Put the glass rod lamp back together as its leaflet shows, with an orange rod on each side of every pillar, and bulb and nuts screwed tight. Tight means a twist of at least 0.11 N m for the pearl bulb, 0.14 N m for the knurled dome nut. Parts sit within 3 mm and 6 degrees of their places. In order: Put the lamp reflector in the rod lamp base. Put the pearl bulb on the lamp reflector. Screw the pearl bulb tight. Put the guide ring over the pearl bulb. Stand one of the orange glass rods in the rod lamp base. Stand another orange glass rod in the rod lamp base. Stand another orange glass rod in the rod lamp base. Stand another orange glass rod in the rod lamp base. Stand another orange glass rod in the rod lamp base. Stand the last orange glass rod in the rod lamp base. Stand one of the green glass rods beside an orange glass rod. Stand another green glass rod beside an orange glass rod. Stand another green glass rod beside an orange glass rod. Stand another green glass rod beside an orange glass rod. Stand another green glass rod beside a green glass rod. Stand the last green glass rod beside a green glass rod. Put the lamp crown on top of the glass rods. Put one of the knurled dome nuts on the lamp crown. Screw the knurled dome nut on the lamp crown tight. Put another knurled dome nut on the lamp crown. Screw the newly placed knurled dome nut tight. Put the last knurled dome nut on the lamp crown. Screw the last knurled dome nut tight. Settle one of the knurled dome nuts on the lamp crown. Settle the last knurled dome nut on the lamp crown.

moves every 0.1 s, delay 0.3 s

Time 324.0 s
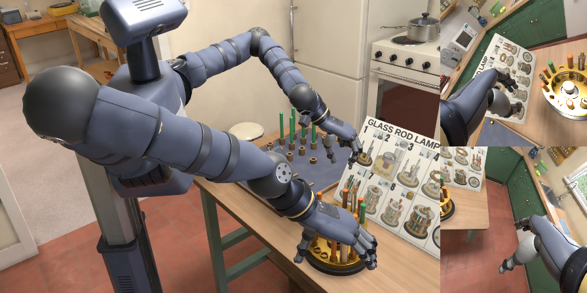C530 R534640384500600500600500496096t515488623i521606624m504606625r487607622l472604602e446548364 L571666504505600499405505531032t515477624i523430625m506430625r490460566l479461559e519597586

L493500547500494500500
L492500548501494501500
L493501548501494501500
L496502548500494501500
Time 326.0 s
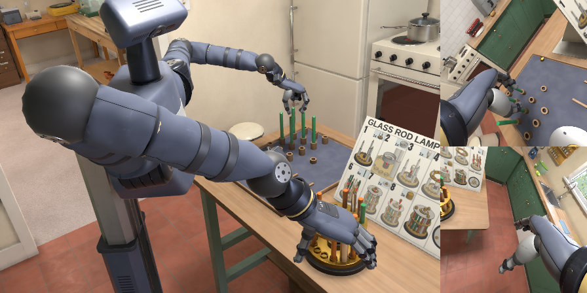C530 R534640384500600500600500496096t515488623i521606624m504606625r487607622l472604602e446548364 L554671607500600500401500485032t515477624i523430625m506430625r490460566l479461559e452608619

L499525516500498500500e505502500
L501525508
L500523503
L500517501
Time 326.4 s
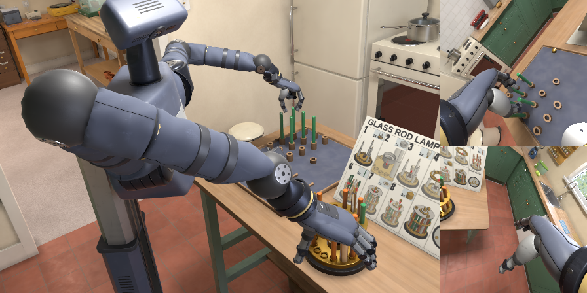C530 R534640384500600500600500496096t515488623i521606624m504606625r487607622l472604602e446548364 L552678619500600499402500480032t515477624i523430625m506430625r490460566l479461559e452608619

L499511500
hold
hold
hold
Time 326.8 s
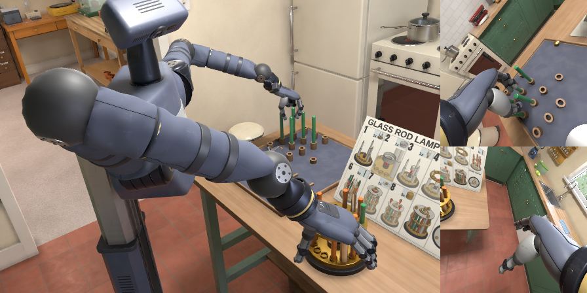C530 R534640384500600500600500496096t515488623i521606624m504606625r487607622l472604602e446549364 L552687620500600499402500479032t515477624i523430625m506430625r490460566l479461559e455608619

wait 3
Lt500497500i500504500m500505500
Lt500496500i500505500
Li500505500m500505500
Lt500497501i500505500m500506500
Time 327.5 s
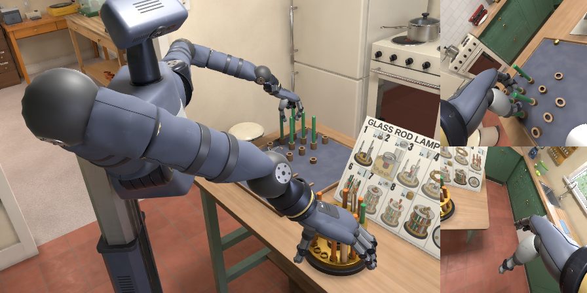C530 R534640384500600500600500496096t515488623i521606624m504606625r487607622l472604602e446549364 L552687620500600500402500479031t515476624i523430625m506431626r490460566l479461559e454608619

Lt500497501i500505500m500505500
Lt500496500i500505500m500506500
Lt500494500i500506500m500506500
Lt500494500i500506500m500506500
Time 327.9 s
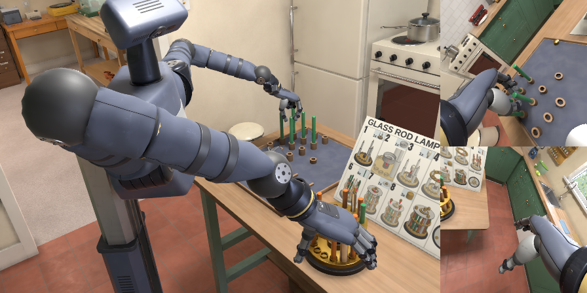C530 R534640384500600500600500496096t515488623i521606624m504606625r487607622l472604602e446549364 L552687620501600500402500479020t515472625i523437626m506438626r490460566l479461559e454608619

Lt500495500i500506500m500506500
Lt500494500i500506500m500506500
Lt500496499i500502499m500502499
Lt501490497i499503498m500503497r500500499l500500499
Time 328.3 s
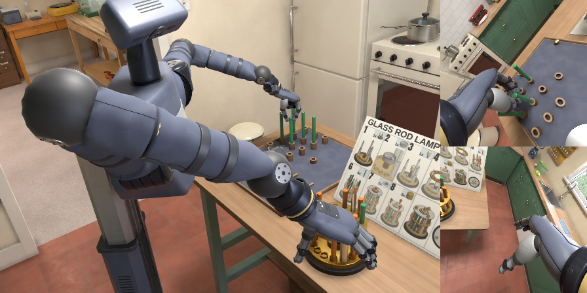C530 R534640384500600500600500496096t515488623i521606624m504606625r487607622l472604602e446549364 L552687620501600500402500479008t515467625i524443626m506444626r490460566l479461559e454608619

L500501500t501485495i499505497m500505496r500500497l501500497
Lt501485495
Li498508498m499507497r500500497
L500499500r500500497l501500498
